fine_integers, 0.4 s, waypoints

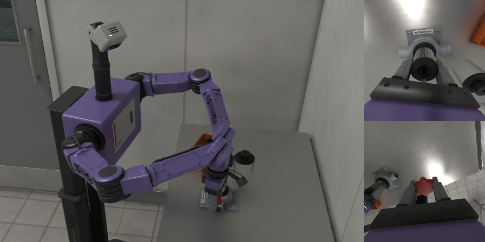R 566 -239 242, 0 0 -100, -7 -100 0, 42. L 526 27 117, 0 0 -100, 6 100 0, 57. Base. Camera 776 -1259 1238, -26 80 -55, 95 32 2
56602,-23880,24189,-31377,1135,12,4160,52576,2748,11713,898,31368,-42,5731,0,0,0

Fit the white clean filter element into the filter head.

56609,-23886,24161,-31428,919,32,3198,52544,2774,11753,892,31369,-45,8231,-1,-1,11
